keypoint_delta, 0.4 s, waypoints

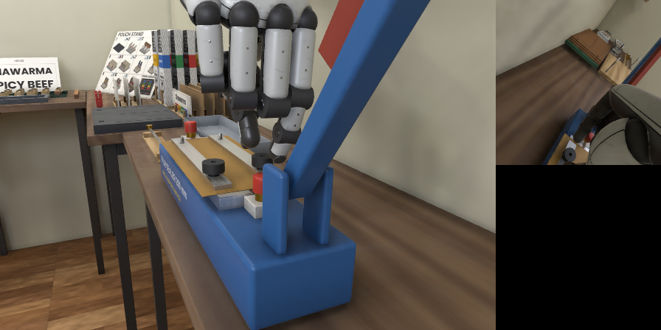R 16 90 377, 0 100 0, 47 0 -88, 18, tips 21 38 177, 22 94 178, 9 62 105, -14 57 94, -30 56 85. Base. Camera 205, 0 31 95, 100 0 0

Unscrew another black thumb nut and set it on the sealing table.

R500512502499500499499500499t500500500i500500499m500500500r500500499l500500500 B500500500
